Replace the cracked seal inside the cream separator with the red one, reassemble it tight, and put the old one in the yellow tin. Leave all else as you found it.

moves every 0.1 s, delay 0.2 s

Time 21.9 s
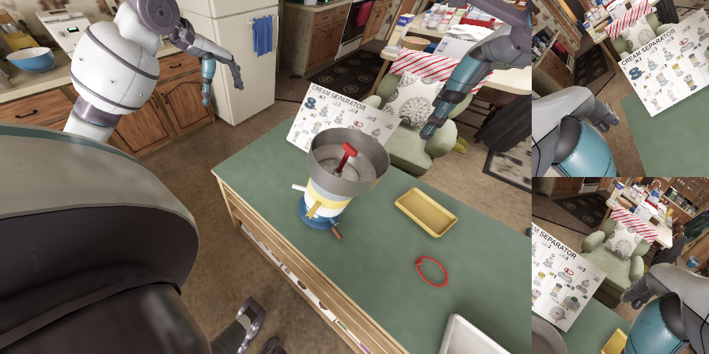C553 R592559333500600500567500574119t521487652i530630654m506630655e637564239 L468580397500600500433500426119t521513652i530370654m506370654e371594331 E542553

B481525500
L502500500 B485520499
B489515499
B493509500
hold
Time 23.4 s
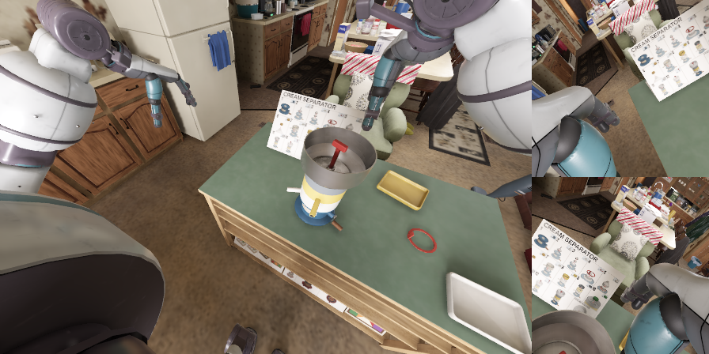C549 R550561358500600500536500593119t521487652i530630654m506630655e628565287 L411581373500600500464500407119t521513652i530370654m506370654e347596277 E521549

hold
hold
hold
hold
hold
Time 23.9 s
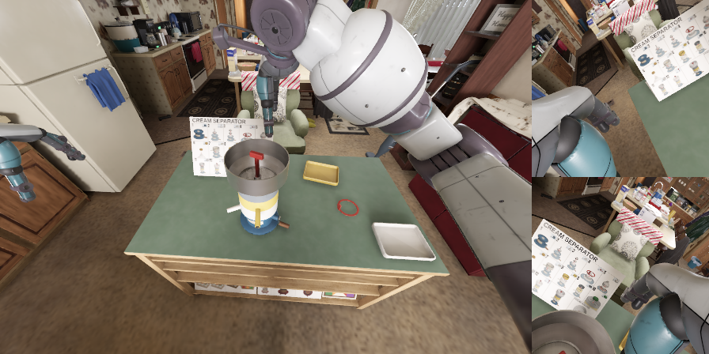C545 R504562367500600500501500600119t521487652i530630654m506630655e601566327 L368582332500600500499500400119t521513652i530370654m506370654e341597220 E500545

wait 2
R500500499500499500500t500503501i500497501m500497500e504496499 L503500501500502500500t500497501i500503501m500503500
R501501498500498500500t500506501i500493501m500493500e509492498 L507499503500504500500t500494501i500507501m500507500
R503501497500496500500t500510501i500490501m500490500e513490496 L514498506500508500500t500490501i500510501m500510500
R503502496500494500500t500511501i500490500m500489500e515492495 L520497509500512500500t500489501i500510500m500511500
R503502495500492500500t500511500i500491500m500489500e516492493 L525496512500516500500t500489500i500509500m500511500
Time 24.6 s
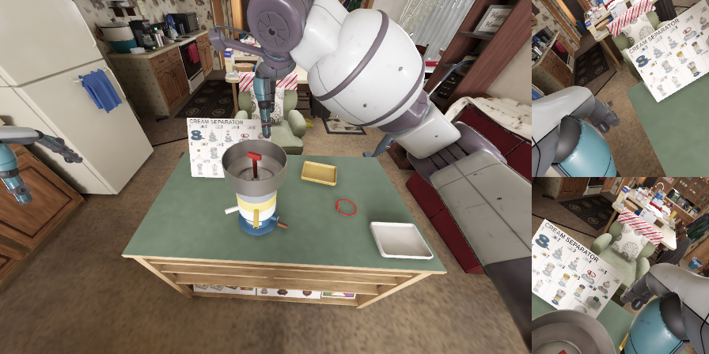C545 R503562366500600500499500600114t521491653i530624655m506626654e604564326 L370582332500600500496500400113t522509653i530376655m506375654e340595221 E500545

R504503494500491500500t500510500i500490500m500489500e518493492 L528497513500518500500t500489500i500510500m500511500
R504503493500491501500t500510500i500489500m500489500e519493491 L530496513500518499500t500490500i500511500m500511500
R505504493500491501500t500510500i500489500m500489500e519495491 L530496512500518499500t500490500i500511500m500511500
R504503494500491501500t500511500i500490500m500489500e516499492 L529494512501518499500t500489500i500510500m500511500
R504503494500491500500t500510500i500490500m500489500 L529494512501519499500t500490500i500510500m500511500
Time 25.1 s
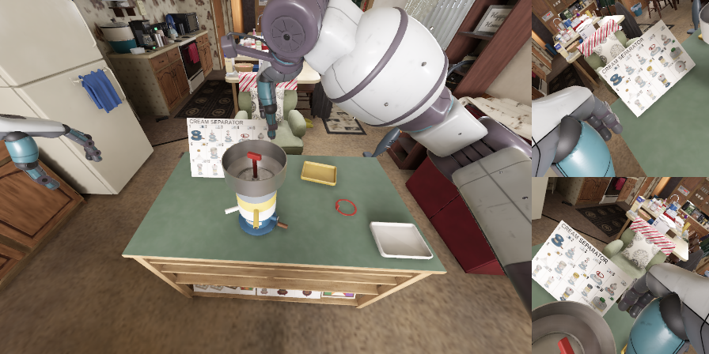C545 R505564363500600500485500599080t522507654i530608655m506608654e612560322 L383580338499600499468499405080t522492653i530392655m506392654e336584227 E500545

R504504494499491500500t500509500i500490500m500490500 L529494513500518499500t500491500i500510500m500506500
R504503494499492501500t500508500i500495500m500495500 L528494514500518499500t500493500i500505500m500505500e490451512
R504503495500493501500t500502500i500496500m500497500 L525495511500515499500t500498500i500504500m500504500e492455509
R503502495500494500500t500502500 L520496508501512499500t500498500e499482513
R503502496500495500500t500503499i500495499m500497499 L518497507501510498500t500495499i500506499e506516523
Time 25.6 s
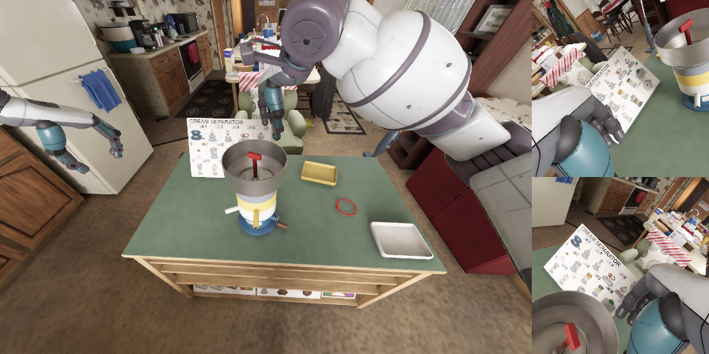C545 R507565360500600500470500595053t522521654i530594655m506594654e618562319 L397578344499600499440499420054t522479654i530406655m506404654e331563233 E500545

R501501496500494500500t500501500i500499500m500499500 L519497509501511498500t500499500i500501500e513538536
R502504496500493500500t500501500i500501500 L523498511500514499500t500499500i500499500e518542546
R503502495500492500500 L528494514500517500500
R505503495499491501500 L530494514500519501500
R506503494499491501500 L531494512500519501500e519511545
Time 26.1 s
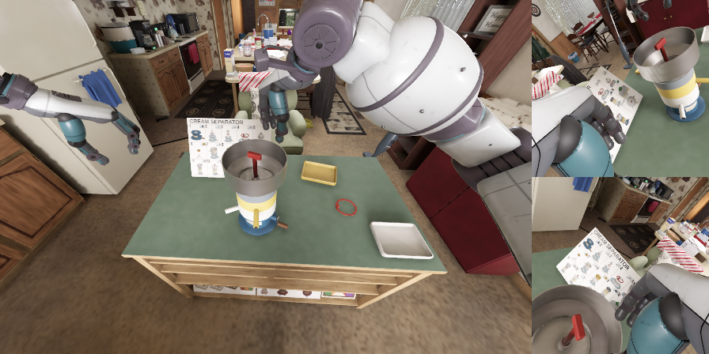C545 R508565358501600501461500592049t522523653i530592655m506593654e621563317 L406576347500600500427501432049t522477653i530408655m506407654e336573246 E500545

R505502493500491500500 L529494511500518500500e519507541
R503502493500491500500 L529494511500518500500
R503504493500491500500 L529496512499518500500
R504504495500491500500 L531496513499518500500
R504502495500491501500 L532495514500518500500
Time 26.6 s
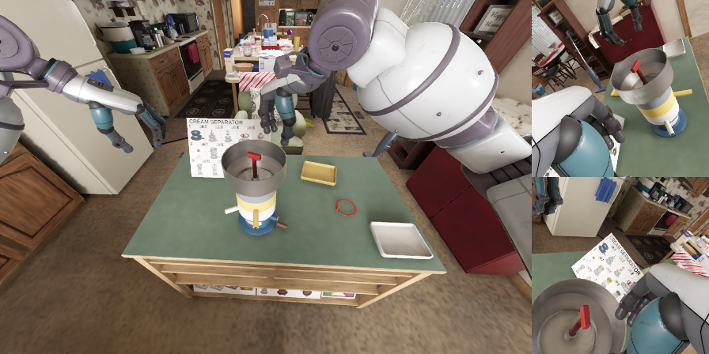C545 R510567355500600500446500584050t522523653i530593655m506593654e626566313 L422573354500600501407500462049t522477653i530407655m506407654e349582273 E500545

R504502494500491501500 L532496513500518500500
R504503493499491500500e505510494 L532498512500518500500
R504504493500491500500e503512494 L534499512500518500500e525496534
R504504494500491500500 L536501513500518500500e521488531
R504504494500491500500 L536502513500518500500e520484530
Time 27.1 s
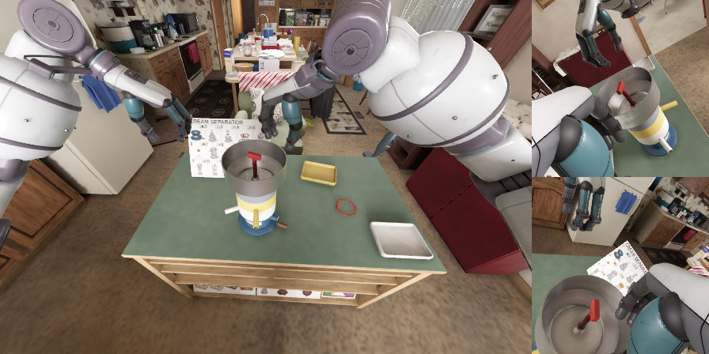C545 R512569352500600500433500574050t522523653i530593655m506593654e628570310 L438571361500600500400500493049t522477653i530407655m506407654e363584293 E500545

R504502494499491500500 L536502511500518500500e520483528
R504503494499491500500 L536502510500518500500e521483527
R504506494500491500500 L537502511500518500500e526487528
R504510494500491500500 L537503511500518499500e526486527
R503515496500492501500 L536505512500517499500e525486525
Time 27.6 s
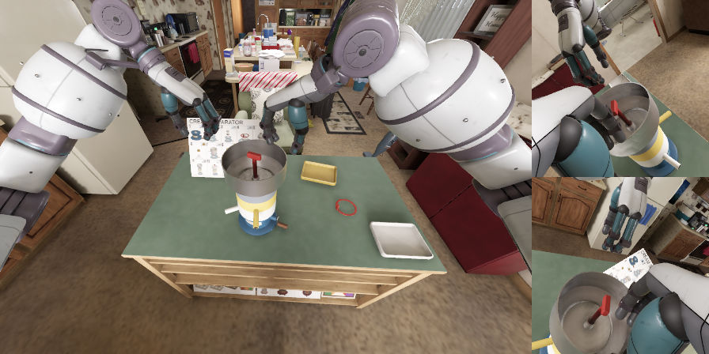C545 R514570349500600500422500563050t522523653i530593655m506593654e631572307 L456572366499600500403499525049t522477653i530407655m506407654e374576307 E500545

R503518498500493501500 L530508511501515500500e519483519
R501520498499494500500 L524514507501511500500e514489513
R500517499500495500500 L515516504501507500500e508497506
R499514499500497500500 L508517501500504499500e505505502
R500509500500498500500 L502513501
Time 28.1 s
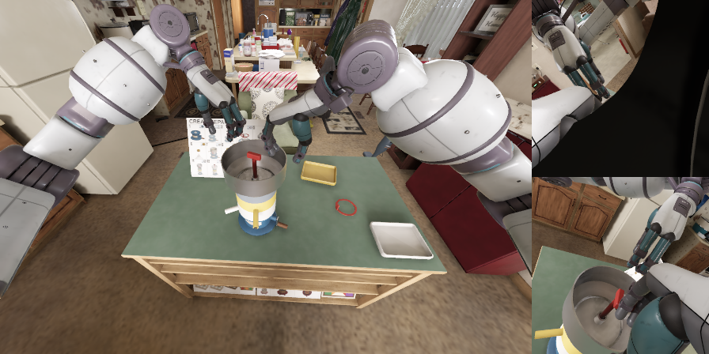C545 R515577347500600500415500553050t522523653i530593655m506593654e633576303 L470575371500600500412500547049t522477653i530407655m506407654e382570315 E500545

R500503500
L500503500
hold
hold
R500502500 L500502500
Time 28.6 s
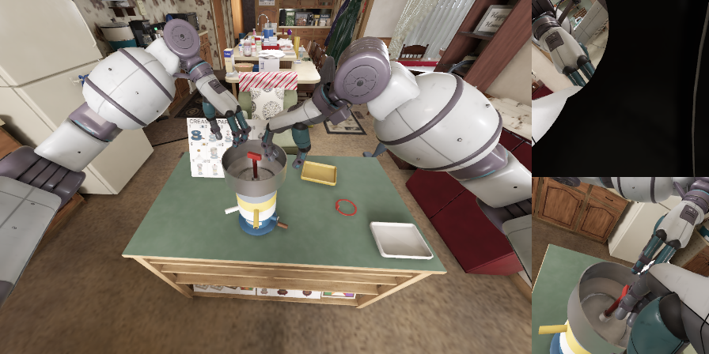C545 R515582347500600500413500550050t522523653i530593655m506593654e634578302 L473581372500600500414500550049t522477653i530407655m506407654e383572316 E500545

R500505500 L500506500
R500511500 L500512500
R499516499 L500517500
R500519499 L500521501
R501520500 L500523501
R501520501 L500522501
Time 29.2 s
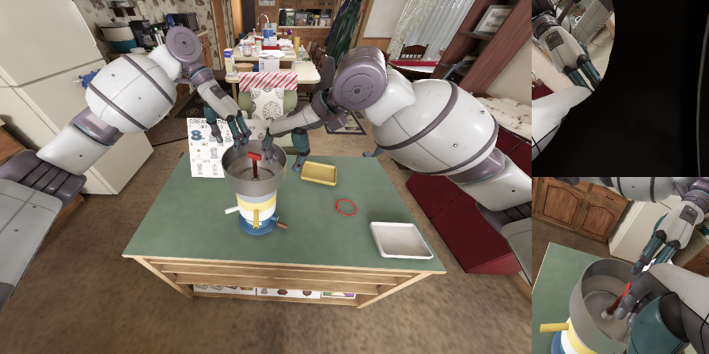C545 R515587347500600500414500550050t522523653i530593655m506593654e635581300 L473586372500600500414500550049t522477653i530407655m506407654e383575314 E500545

R500519501 L500519500
R499515500 L500513500
R499509500 L500508500
R500504500 L500504499
hold
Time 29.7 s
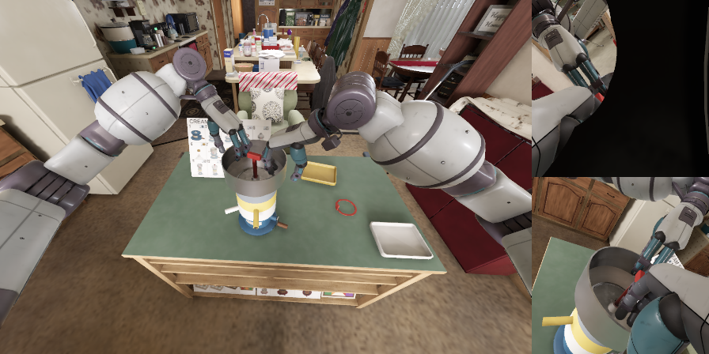C545 R515595347500600500413500550050t522523653i530593655m506593654e636585297 L473595372500600500414500550049t522477653i530407655m506407654e383579313 E500545

hold
hold
Rt500504500i500496500m500497500 Lt500496500i500504500m500503500
Rt500505500i500495500m500495500 Lt500495500i500505500m500505500
Rt500505500i500495500m500495500 Lt500495500i500506500m500505500
Rt500504500i500494500m500495500 Lt500496500i500506500m500505500
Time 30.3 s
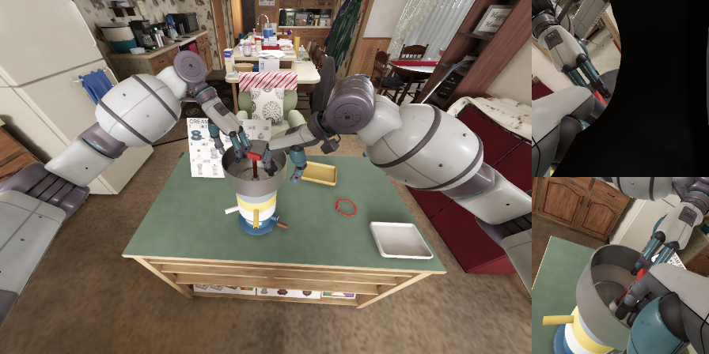C545 R515596347500600500413500550047t522525653i530591655m506591654e636586297 L473596372500600500414500550046t522475653i530409655m506408654e383580312 E500545

Rt500504500i500494500m500495500 Lt500496500i500506500m500505500
Rt500504500i500494500m500495500 Lt500496500i500506500m500505500
Rt500505500i500494500m500495500 Lt500496500i500506500m500505500
Rt500505500i500494500m500495500 Lt500495500i500506500m500505500
Rt499505500i500494500m500495500 Lt499495500i500506500m500505500
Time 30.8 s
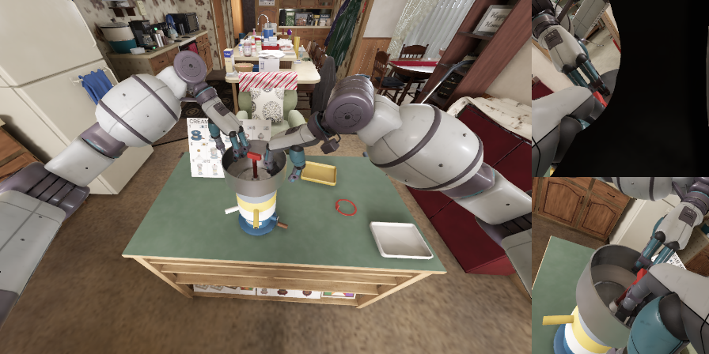C545 R515596347500600500414500550032t522531653i530582655m506583654e636586297 L473596372500600500414500550031t522469653i530418655m506416654e383579312 E500545

Rt499505500i500494500m500495500 Lt499495500i500506500m500505500
Rt500505500i500494500m500495500 Lt500495500i500506500m500505500
Rt500505500i500494500m500495500 Lt500495500i500506500m500505500
Rt500505500i500494500m500495500 Lt500495500i500506500m500505500
Rt500505500i500494500m500495500 Lt500495500i500506500m500505500
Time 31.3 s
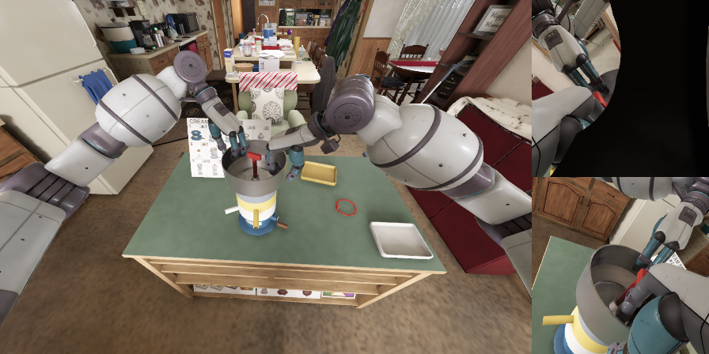C545 R515596347500600500414500550016t521538654i530573655m506576655e636585297 L473596372500600500414500550016t521462654i530427655m506424655e383579312 E500545

Rt500505500i500494500m500495500 Lt500495500i500506500m500505500
Rt500506500m500495500 Lt500494500i500501499m500505500
Rt500506500i500498499m500495500 Lt500494500m500501500
Rt500506500m500499500 L499501501t500494500
Rt500507497i500492497m500497498 Lt500494498i500506498m500503498
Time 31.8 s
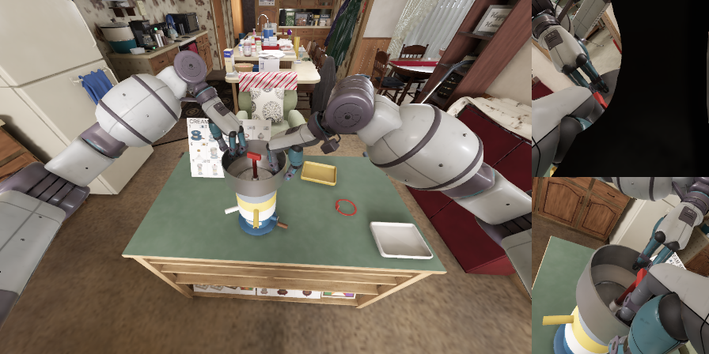C545 R515596347500600500414500550002t522546654i530567656m506569655e636586297 L473596372500600500414500550003t522454654i530432655m506430655e383580313 E500545

Rt502520492i499483494m500493496 Lt502483493i499515495m500509496
Rt504532485i499475490m501488494 Lt503471487i499523491m501513494
Rt504535484i499474488m501488494 Lt504467484i499525489m501514493
Ri499474488m501488494
Lm500513494
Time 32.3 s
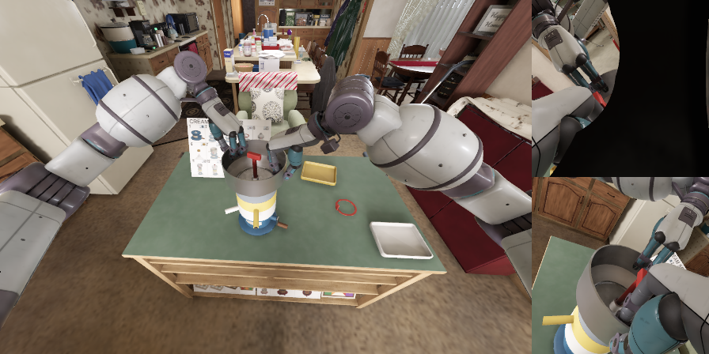C545 R515596347500600500414500550000t521548653i529565655m506568654e636586297 L473596372501600500414500550000t521450653i529434655m506431654e383580313 E500545

R500499500t505535484 L499498500
R500497500 L500496500
R500493499 L500492500
R500489499 L500488500
R500486500 L500485500
R501485500 L500484501e500489504
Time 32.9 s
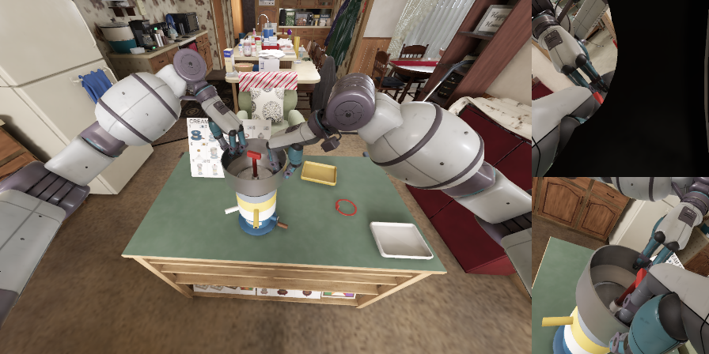C545 R515594347500600500414500550000t522548653i530564655m506567654e636585298 L473594371501600500414500551000t521450653i529434655m505431654e383579313 E500545

R501484500 L499484501
R500485499 L499484501
R500486499 L499486500
R500487499 L499487500
R500490499 L499491500
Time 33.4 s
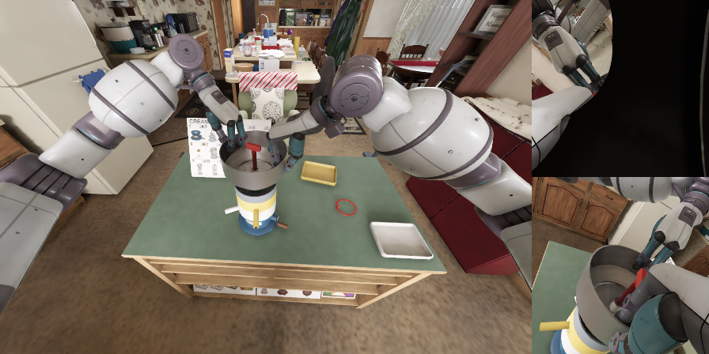C545 R515587347500600500414500550000t522548653i530564655m506567654e635582300 L473587372501600500414501551000t521450653i529434655m505431654e383575314 E500545

R500494499 L499494501
hold
R501499500
hold
hold
hold
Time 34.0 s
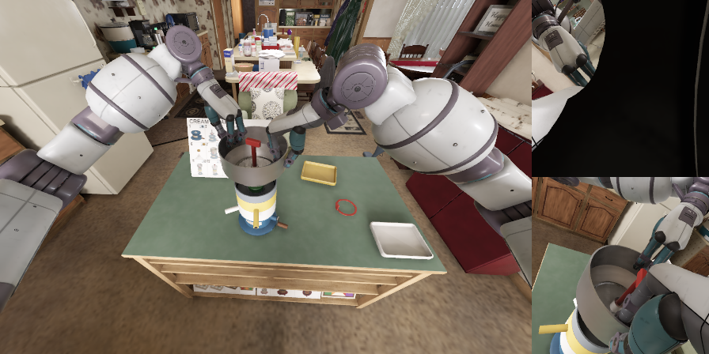C545 R515584347500600500414500550000t522548653i530564655m506567654e634580301 L473584372501600500414501551000t521450653i529434655m505431654e384573315 E500545

R496499498 L495499499
R489500497 L489498498
R478501494 L477499496
R468501492 L467500494
R458500490 L458501492
R453500490 L453500492e471496477
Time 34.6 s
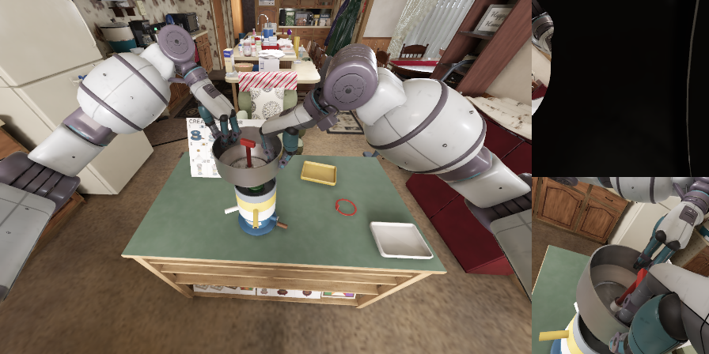C545 R507584345500600500414500550000t522548653i530564655m506567654e628581306 L466584370501600500414500551000t521450653i529434655m505431655e378574311 E500545

R451500491 L451501491e470495475
R451500492 L452501489e471495474
R453500492 L452501489
R453499491 L452500490
R453499491e458495521 L452500491500500501500e473487474
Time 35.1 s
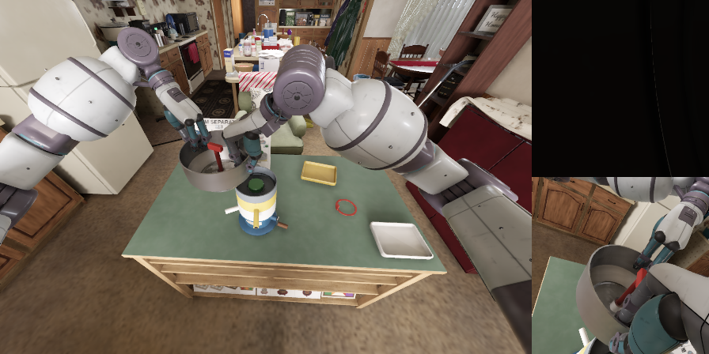C545 R484585342500600500414500550000t522547653i530564655m506567654e609582319 L443584366501600500414501551000t521451653i529435654m505432654e364572299 E500545

R453499492 L452500491e473481473
R454504493500501500500t505536483m500490495 L454503493500501501500e477484475
R456510492500502500500 L456510494e483494478
R458518490500503500500 L459518495499502501500e486501480
R459522489501503501500 L461520495500503500500e487502480
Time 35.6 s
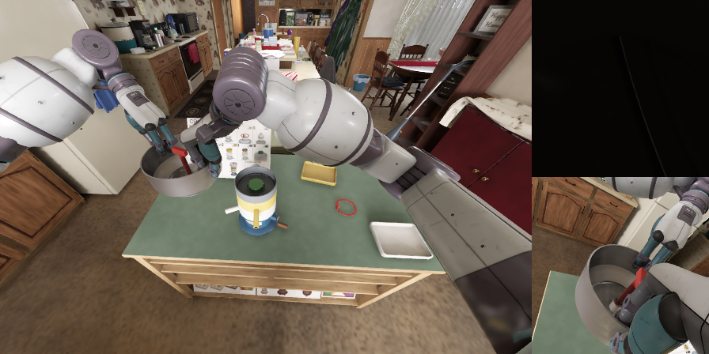C545 R461586338501600500414501551000t522547653i531564655m506567654e588581328 L419587362500600500414500551000t521451653i529435655m505432654e353567287 E500545

R460526487500503501500 L462525495500503501500e488502481
R460526487500503501500 L461524496500503501500
R461527488500503500500 L461526497500503501500i499524488m501511495
R462527489501503500500 L463526498500504501500
R466530491501504500500 L467529500500504501500
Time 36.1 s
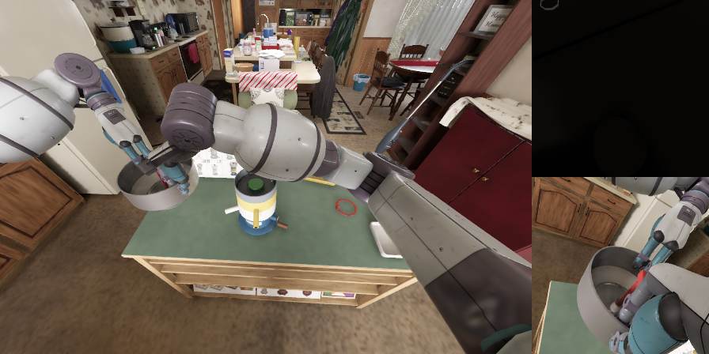C545 R441598332500600500417500556000t522549653i531565656m505567654e569587330 L400598360501600500417501556000t521450653i530434655m505432654e347568277 E500545

R470534491500505500500 L473533501500505501500
R475539491500506500500 L480537503501506501500
R478541490500506500500 L485539503501507501500e502508500
R480541490500506500500t505534484i498473486m501489494 L488540502500506501500e503508501
R483541492500506500500 L489540501500506501500e503509501
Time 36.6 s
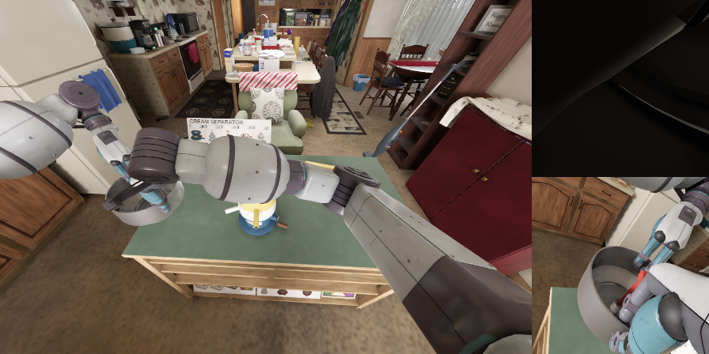C545 R425616328500600500423500563000t522549653i531565656m505567654e555596327 L388616360501600500423501564000t521450653i531434655m505432655e347572274 E500545

R488541493500505500500e492520489 L492541502501505501500
R494541496501504500500e499520489 L496542502501504501500
R498539498501503501500e503518490 L500538502501503501500
R500539498500502500500 L502536501
R500537499 L502533501500502501500
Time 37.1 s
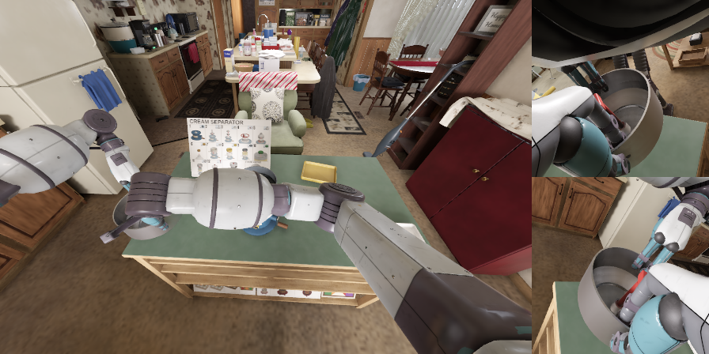C545 R419636326500600500428500569000t521549653i529565655m505567654e551606321 L384636360501600500428501569000t522450653i531434655m505432654e349578275 E500545

R499532499500501500500 L501529501
R499525499 L501523500
R500515499500501500500 L501515500501501501500
L501506500
R501501499 L501502499i497525488
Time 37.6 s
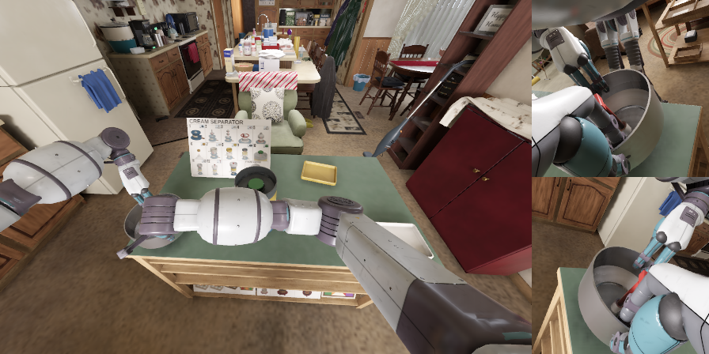C545 R419650326500600500429500571000t521549653i529565655m505567654e552613317 L385650360500600500429500571000t521451653i532435655m505432654e351583276 E500545

hold
hold
R500500500
hold
R501501500 L500500500
R501502500 L500502500
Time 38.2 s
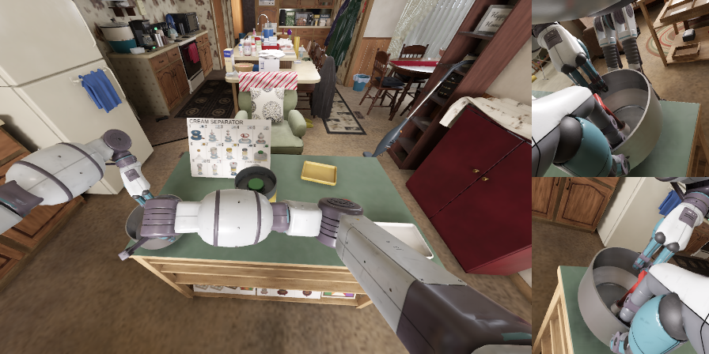C545 R419650326500600500430500571000t521549653i529565655m505567654e552613317 L385651360500600500430500571000t521451653i530435655m505433654e351583276 E500545

R502504500 L500504500
R502506500e503500500 L500506500
R501507499e502500499 L500506500
R500507499e501501499 L500506500
R500506499 L499506500
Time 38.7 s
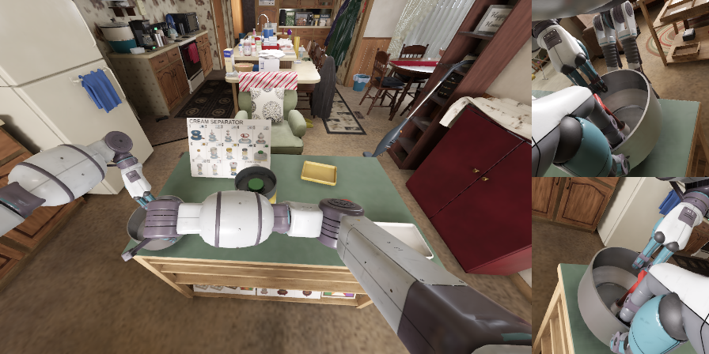C545 R419653326500600500429500571000t521549653i529565655m505567654e553614316 L385653360500600500430500571000t521451653i530434655m505433654e351584276 E500545

R500506499 L499506500
R500507500 L500506500
R500507500 L500507500
hold
hold
R500505500t503518494i500486495m501495498 L500504500t503483494i499513495m501505498
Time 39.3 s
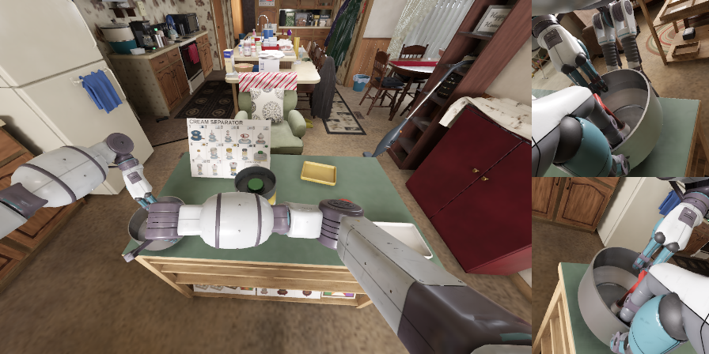C545 R419654326500600500429499571000t521549653i529565655m505567654e552614317 L385654361500600500430500571000t521451653i530435655m505433654e351585277 E500545

R500502501t500499500i500499500m500499500 L499501500t500499500i500501500m500501500
Ri500501500m500501500 Lt500501500i500499500m500499500
R500502501
Rt500500499i500501499m500501499 L500501500t500500499i500500499m500499499
Rm500501500 Lt500500499i500499500m500499500
Rt500496500i500505500m500505500 Lt501504500i500495500m500495500
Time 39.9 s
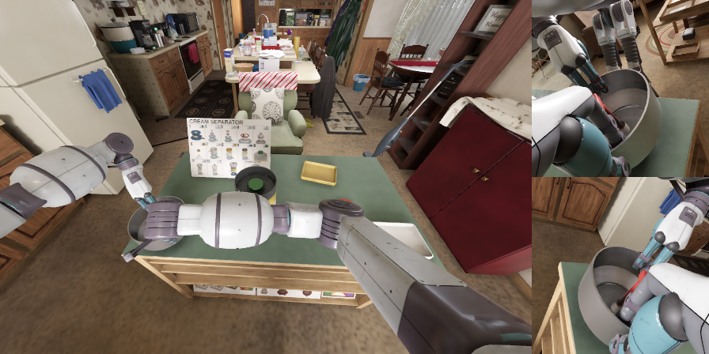C545 R419654326500600500429500571002t521546653i529567655m505569654e553614316 L385654360500600500430500571001t520453653i530433655m505431654e351585276 E500545

Rt500491500i500513499m500510500 Lt501509500i500489500m500491500
Rt500487500i500513499m500511500 Lt501512500i500487499m501490500
Rt501488501i500512500m500512501 Lt500512500i500488499m501489500
Rt501489501i500510501m500511501 Lt500511500i500490500m501490500
R500499499t500490500i501510500m500511500 L500499500t500511500i500490500m500489500
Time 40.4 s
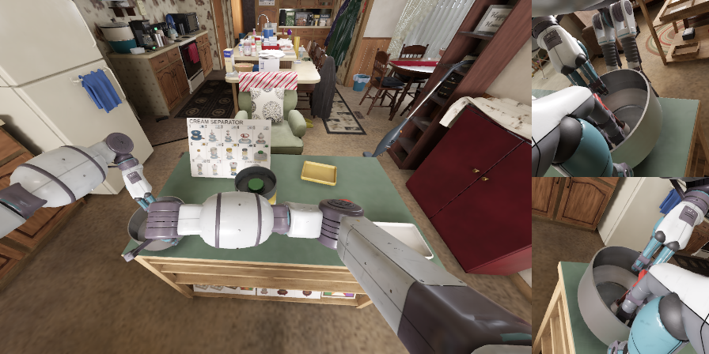C545 R419654326500600500429500571026t521534653i529581654m505581654e553614316 L385654360500600500430500571025t521465653i530420654m506420654e351585276 E500545

R500497499i501508500m500508500 L500496500i500492500m500492500
R500493500 L500490500m500495500
R501487500i500502500 L500482500
R501481500 L500473500
R500476500e498488508 L500466500e495486500
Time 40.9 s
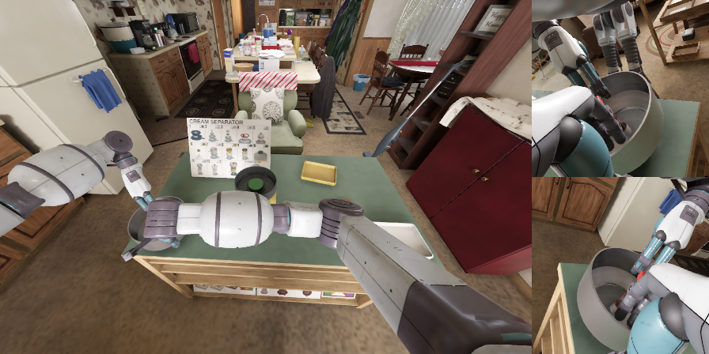C545 R419651326500600500430500571047t521524653i530591655m505592654e552613317 L385650360500600500430500571046t521475653i530409654m506409654e351583276 E500545

R500473500e497486509 L500464500500499500500e495485500
R500472501e496486508 L500465501500498500500e496487500
R500472501e496488507 L501469502499495499500e497490500
R501471501e497487508 L503472503499491499500
R503470502e499486509 L504474504499487500500
